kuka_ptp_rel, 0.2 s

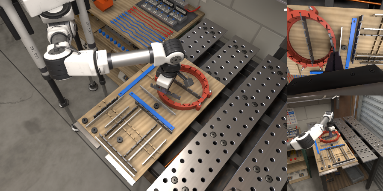R joints 25 112 -88 88 -69 93 38, 749 192 109, 0 -1 -100, 42 -91 1, 3. Torso joints 639. Base. Camera 1077 -176 859, -41 32 -85, 60 80 1

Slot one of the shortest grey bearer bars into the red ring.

PTP_REL {A1 -3.72, A2 -0.74, A3 -2.83, A4 -2.55, A5 -0.55, A6 -1.96, A7 9.32}
GRIP(0.0)
